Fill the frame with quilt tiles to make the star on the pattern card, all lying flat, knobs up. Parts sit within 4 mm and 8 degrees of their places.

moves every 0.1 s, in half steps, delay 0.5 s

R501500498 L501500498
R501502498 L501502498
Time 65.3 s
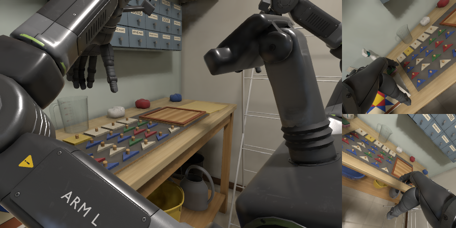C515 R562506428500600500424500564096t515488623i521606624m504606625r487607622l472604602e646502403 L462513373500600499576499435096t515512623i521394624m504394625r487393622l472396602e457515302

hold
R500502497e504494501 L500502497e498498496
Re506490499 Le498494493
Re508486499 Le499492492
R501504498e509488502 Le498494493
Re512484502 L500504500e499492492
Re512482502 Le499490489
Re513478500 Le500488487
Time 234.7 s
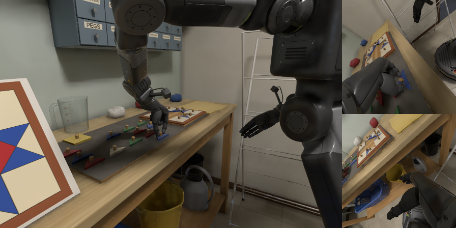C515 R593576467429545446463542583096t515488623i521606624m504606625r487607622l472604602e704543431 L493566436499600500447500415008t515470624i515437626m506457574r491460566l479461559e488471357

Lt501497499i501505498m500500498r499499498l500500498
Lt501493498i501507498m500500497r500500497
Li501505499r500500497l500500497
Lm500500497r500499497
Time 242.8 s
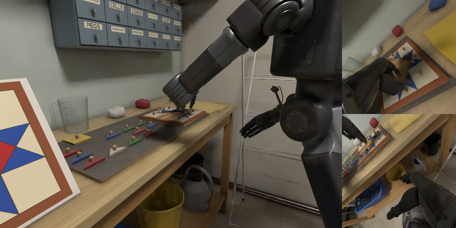C515 R593576468429544446463542583096t515488623i521606624m504606625r487607622l472604602e704543431 L522555502499600499583500444011t515471625i515435625m506457574r490460566l479461559e508522416

L396502415e461438395
L397502417499498498500e468430401
L397500417e472418408
L394500415500498500500
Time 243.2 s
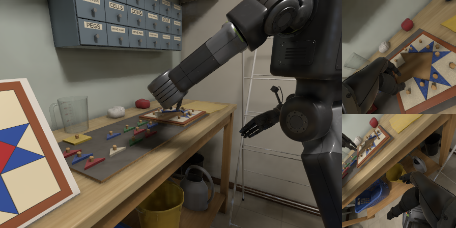C515 R593576468429544446463542583096t515488623i521606624m504606625r487607622l472604602e704543431 L502554486500600499583500444011t515471625i515435625m506457574r490460566l479461559e497516395

L395502417
L393504418
L394504422500498500500
L406504430
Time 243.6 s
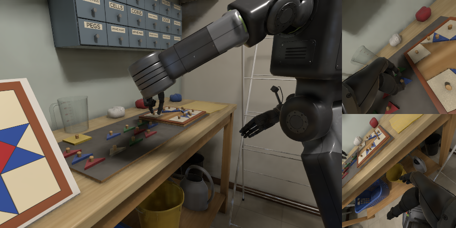C515 R593576467429545446463542583096t515488623i521606624m504606625r487607622l472604602e704543431 L481554469500600499584499446011t515471625i515435625m506457574r490460566l479461559e490501374

L422504439
L451514459
L473524478
L491526493
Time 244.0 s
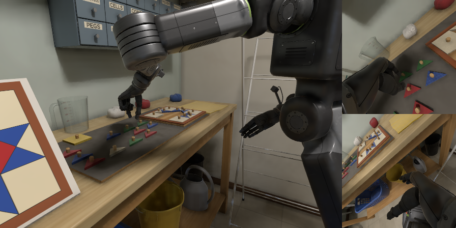C515 R593576467429545446463542583096t515488623i521606624m504606625r487607622l472604602e704543431 L459555451500600499584499446011t515471625i515435625m506457574r490460566l479461559e488483362

L499520498
hold
hold
hold
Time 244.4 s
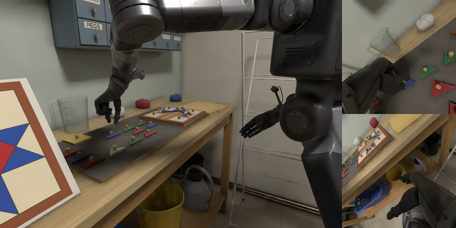C515 R593576467429545446463542583096t515488623i521606624m504606625r487607622l472604602e704543431 L445556440501600499585499447011t515471625i515435625m506457574r490460566l479461559e488476359

hold
hold
hold
L503500503
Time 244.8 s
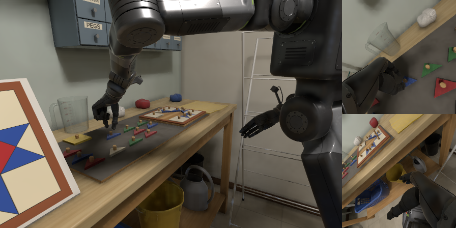C515 R593576467429545446463542583096t515488623i521606624m504606625r487607622l472604602e704543431 L444560440500600499585499447011t515471625i515435625m506457574r490460566l479461559e488477359

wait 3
L498512501
L498522501
L501528502
L503526501
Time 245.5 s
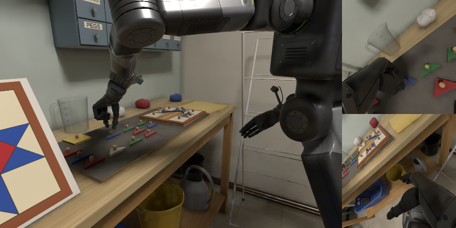C515 R593576467429545446463542583096t515488623i521606624m504606625r487607622l472604602e704543431 L445559440500600499585499447011t515471625i515435625m506457574r490460566l479461559e488477359

L501520502
L501512502
hold
hold
hold
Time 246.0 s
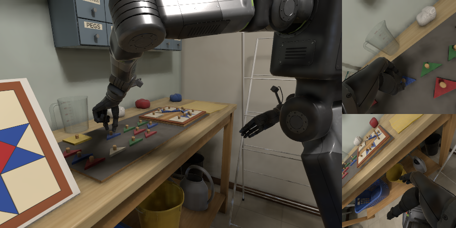C515 R593576467429545446463542583096t515488623i521606624m504606625r487607622l472604602e704543431 L445563440501600499585499447011t515471625i515435625m506457574r490460566l479461559e488481360

L500502500t500495500i500505500
hold
Lt499495500i500506500
Lt500495500i501506500
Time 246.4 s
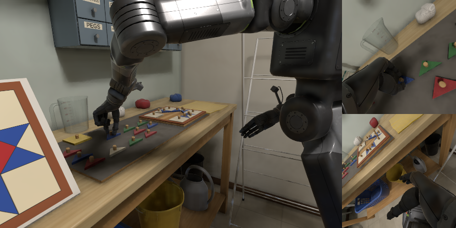C515 R593576467429545446463542583096t515488623i521606624m504606625r487607622l472604602e704543431 L444565440500600499585499447011t515471625i515435625m506457574r490460566l479461559e488483360

Lt500495500i501506500
Lt500497499i500503499
Lt500495498i500505498m500500498r500500498l500500499
Lm500500497r500500497l500500498
Lt500493498i501506498m500500497l500500497
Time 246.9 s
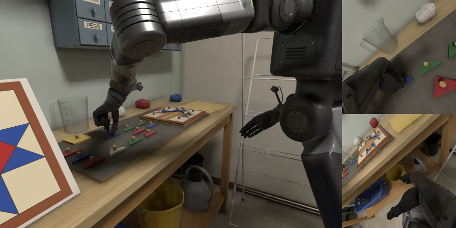C515 R593576467429545446463542583096t515488623i521606624m504606625r487607622l472604602e704543431 L444566440500600499585499447002t515466625i516441626m506457574r490460566l479461559e488483360

Lm500500497r500500497
hold
Lt501494499i501506499m500500498r500499498l500499499
hold
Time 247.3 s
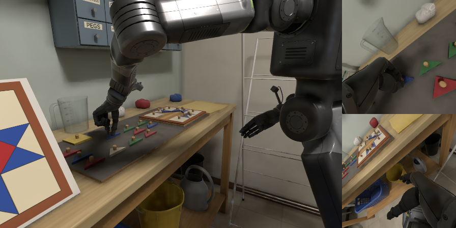C515 R593576467429545446463542583096t515488623i521606624m504606625r487607622l472604602e704543431 L444566440500600499585499447001t515465624i516442626m506457572r490460564l479461558e488483360

L503498501
L503486501
L503472503
L505450509500502500500
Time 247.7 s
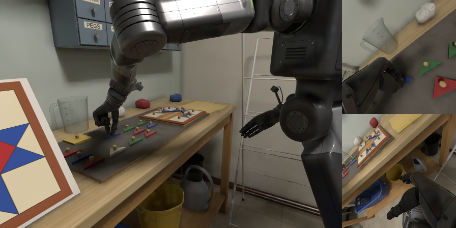C515 R593576467429545446463542583096t515488623i521606624m504606625r487607622l472604602e704543431 L444566440500600499585499447001t515465625i516442626m506456569r490459561l478461556e488483360

L511438517500510500500
L527452545500526500500
L547478576500544500500
L565496606500560500500
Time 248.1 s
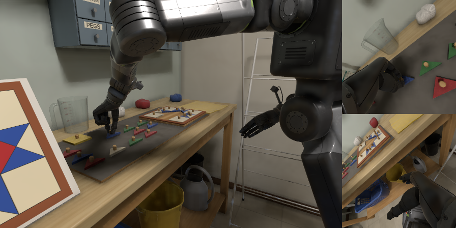C515 R593576467429545446463542583096t515488623i521606624m504606625r487607622l472604602e704543431 L445563440500600499585499447001t515465625i516442626m506456569r490459561l478460555e488480360

L571500623500572500500
L578502631500578500500
L580500630500578500500
L580500630501578502500
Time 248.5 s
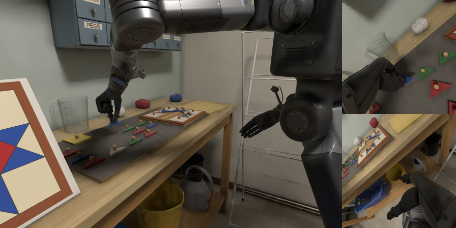C515 R593576467429545446463542583096t515488623i521606624m504606625r487607622l472604602e704543431 L450554448500600499574499433001t515465625i516442626m506456569r490459561l478460555e488480361

L577502629501578502500
L578504631501580502500
L577502629500578500500
L573502618502570499500
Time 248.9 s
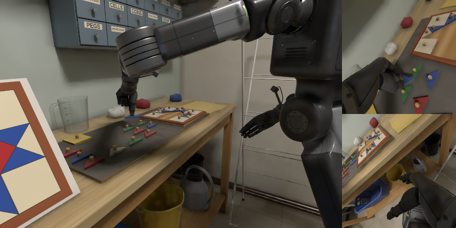C515 R593576467429545446463542583096t515488623i521606624m504606625r487607622l472604602e704543431 L465553474500600499531499405001t515465625i516442626m506456569r490459561l478460555e489498376

L562506599503558501500
L541520564501540502500
L521530535501522502500
L507532512
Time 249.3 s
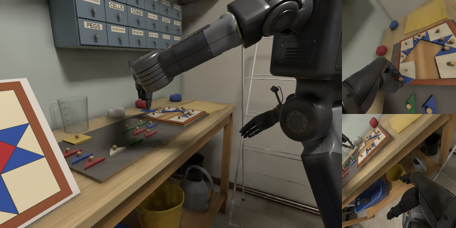C515 R593576467429545446463542583096t515488623i521606624m504606625r487607622l472604602e704543431 L480554500500600499477499403001t515465625i516442626m506456569r490459561l478460555e494507405

L501524502
hold
hold
hold
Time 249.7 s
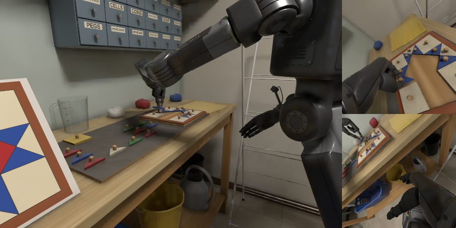C515 R593576468429544446463542583096t515488623i521606624m504606625r487607622l472604602e704543431 L489557515500600499448499415001t515465625i516442626m506456569r490459561l478460555e502506426

L500502500
hold
hold
L506502498500502500500
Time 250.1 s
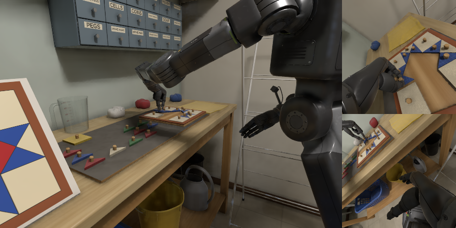C515 R593576468429545446463542583096t515488623i521606624m504606625r487607622l472604602e704543431 L489560516499600500448499415001t515465625i516442626m506456569r490459561l478460555e503507426

L507506495500504500500
L504510494500504500500
L501512497
L500512500
L498512501
L494508500
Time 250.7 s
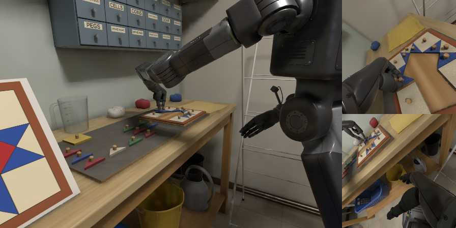C515 R593576468429545446463542583096t515488623i521606624m504606625r487607622l472604602e704543431 L490560515499600500447499415001t515465625i516442626m506456569r490459561l478460555e503507426

L490506502
L490504502
L492504501t501495499i500505499
Lt500498500i500501500
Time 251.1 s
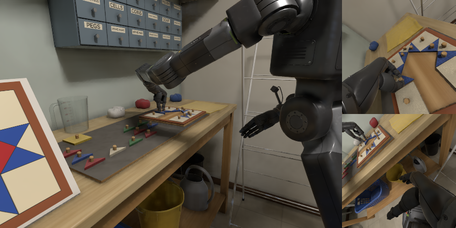C515 R593576468429545446463542583096t515488623i521606624m504606625r487607622l472604602e704543431 L490562515499600500446499416001t515465625i516442626m506456569r490459561l478460555e503507427

L500502500t500501500i500499500
Lt500501500i500499500
Lt500502500i500498500
Lt500502500i500497500
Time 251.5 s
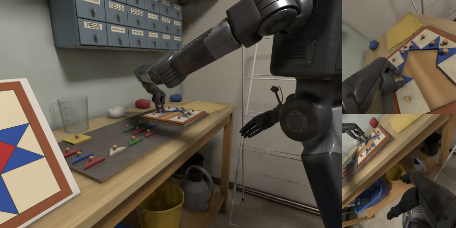C515 R593576468429545446463542583096t515488623i521606624m504606625r487607622l472604602e704543431 L488563515499600500446500416001t515465625i516442626m506456569r490459561l478460555e504507428

Lt500505499i499493499m500500501r500500501l500500501
Li499491499m500500502r500500502l500500502
Li499493499m500501503
Lt500501500i500499500m500501503r500500502l500500502
Lm500500502r500500502
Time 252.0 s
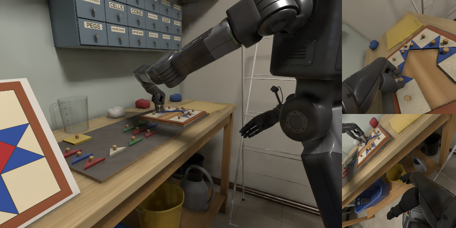C515 R593576468429545446463542583096t515488623i521606624m504606625r487607622l472604602e704543431 L488563515499600500446500416004t515468625i516441626m506456569r490459561l478460555e504507428

Li500502500m500499502
Lr500500502l501500501
hold
L500498500r500501501l500501501
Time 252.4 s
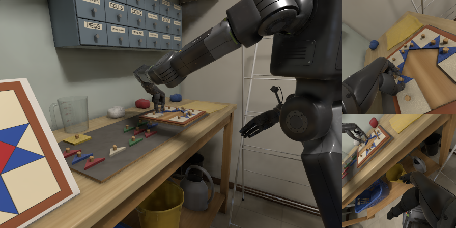C515 R593576468429545446463542583096t515488623i521606624m504606625r487607622l472604602e704543431 L488563515499600500446499416012t515472624i515433625m506457572r490459563l478460558e504507428

L501498502l500501501
L501496502
hold
hold
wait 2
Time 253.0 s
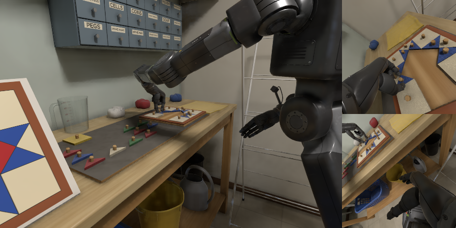C515 R593576468429545446463542583096t515488623i521606624m504606625r487607622l472604602e704543431 L488563516499600500446500416011t515472625i515434625m506456574r490460566l478461559e504507428

hold
hold
L501502497
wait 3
L500492500
L501480497
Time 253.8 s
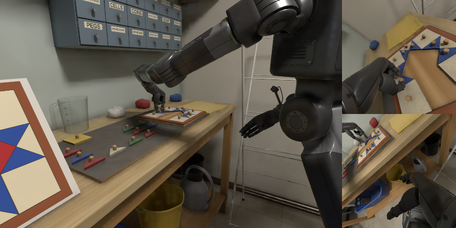C515 R593576468429545446463542583096t515488623i521606624m504606625r487607622l472604602e704543431 L488563516499600500446499416011t515472625i515434625m506456574r490460566l479461560e504506428

L499466492500496500500
L496462482500490500500e474492463
L485470454500474500500
L477486419500458500500
L467496386500440500500
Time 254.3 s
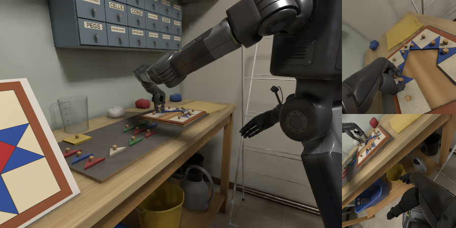C515 R593576468429545446463542583096t515488623i521606624m504606625r487607622l472604602e704543431 L488562515499600500446499416011t515472625i515434625m506456574r490460566l479461560e503506427

L465498370500430500500
L465500359501424497500
L468502361501422497500
L466502361499422498500
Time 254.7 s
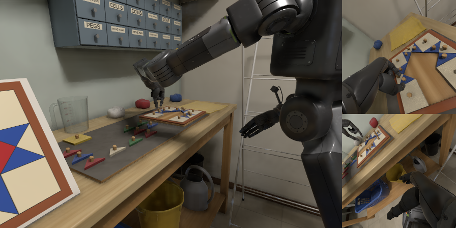C515 R593576468429544446463542583096t515488623i521606624m504606625r487607622l472604602e704543431 L486555509499600500457499410011t515472625i515434625m506456574r490460566l479461560e496507412

L465502364499424498500
L464504366499426498500
L468506371500428500500
L469506375500428500500
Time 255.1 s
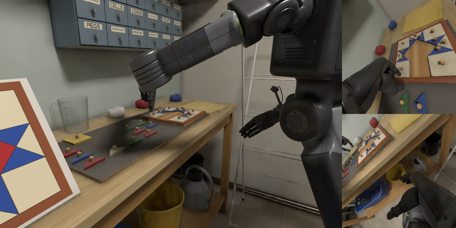C515 R593576467429544446463542583096t515488623i521606624m504606625r487607622l472604602e704543431 L479555482499600500506500400011t515472625i515434625m506456574r490460566l479461560e489500378

L467504376499428498500e507376489
L461502371499426498500e512400493
L458500368500424500500e516422492
L457500371500426500500e517440489
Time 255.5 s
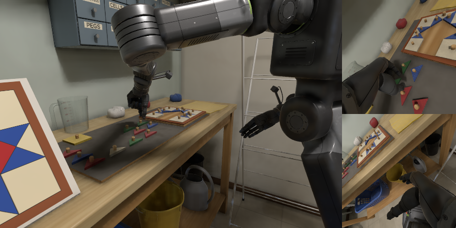C515 R593576467429545446463542583096t515488623i521606624m504606625r487607622l472604602e704543432 L471555454499600499555500417011t515472625i515434625m506456574r490460566l479461560e488475359

L460502385500434500500e514458493
L471510415497450499500
L483522449497470499500
L494526479498486501500
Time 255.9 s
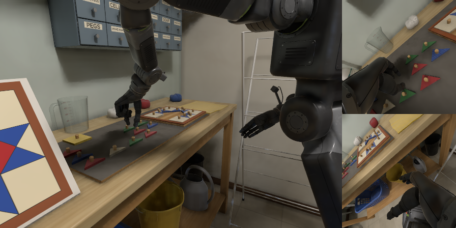C515 R593576467429545446463542583096t515488623i521606624m504606625r487607622l472604602e704542431 L465556428500600500589500454011t515472625i515434625m506456574r490460566l479461560e490453357

L498522494
L501514502
hold
hold
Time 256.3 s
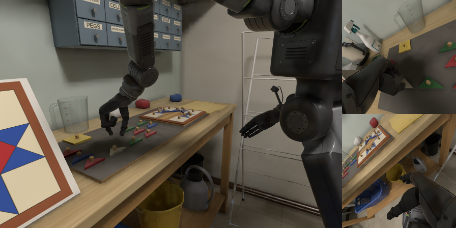C515 R593576467429545446463542583096t515488623i521606624m504606625r487607622l472604602e704543431 L458556407501600500600499493011t515472625i515434625m506456574r490460566l479461560e492448356

hold
hold
hold
hold
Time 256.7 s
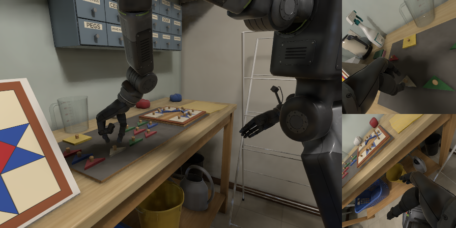C515 R593576467429545446463542583096t515488623i521606624m504606625r487607622l472604602e704543431 L457560405500600500600500496011t515472625i515434625m506456574r490460566l479461560e491451356

L501500504
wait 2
L501502502
L503512501
L503522501
L502528499
L502526499
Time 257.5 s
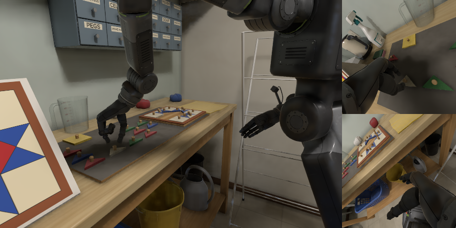C515 R593576467429545446463542583096t515488623i521606624m504606625r487607622l472604602e704543431 L457560406500600499600500496011t515472625i515434625m506456574r490460566l479461560e491451356

L501518502
L501510502
L501504502
hold
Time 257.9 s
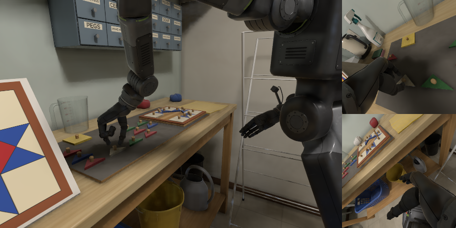C515 R593576467429545446463542583096t515488623i521606624m504606625r487607622l472604602e704543431 L458563406500600499600500496011t515472625i515434625m506456574r490460566l479461560e491454356

hold
Lt500495500i500505500
hold
Lt500495500i500505500
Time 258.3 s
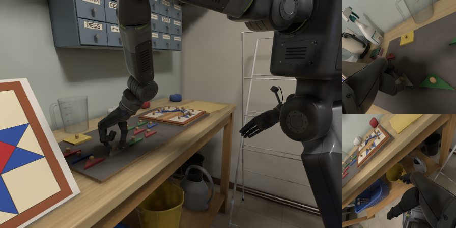C515 R593576467429545446463542583096t515488623i521606624m504606625r487607622l472604602e704543431 L458566405500600499600500496011t515472625i515434625m506456574r490460566l479461560e490456356

Lt500495500i501505500
Lt500501500i501505500
L501502502t500502500
Lt500495498i500504498m500500499l500500499
Lt501492498i500502499m500500497r500500498l501500498
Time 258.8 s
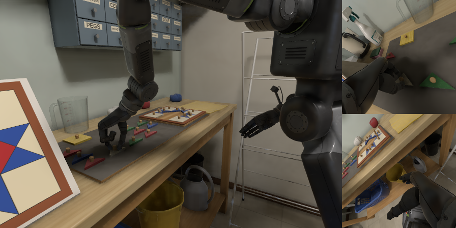C515 R593576467429545446463542583096t515488623i521606624m504606625r487607622l472604602e704543431 L458566405500600499600500496004t515467625i515439625m506456574r490460566l479461560e490456356

Li500503499r500500497l501500497
Lt501495499m500500497
Lm500500497r500500498l500499498
L501498502t500496499r499499498
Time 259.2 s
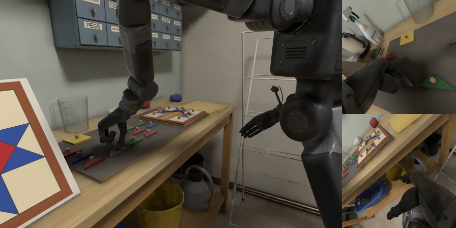C515 R593576467429545446463542583096t515488623i521606624m504606625r487607622l472604602e704543431 L458566406500600499600500496003t515467625i516443625m506456574r490460566l479461560e490456356

L501488502
L501472504
L505450509500502500500
L509438518499508498500
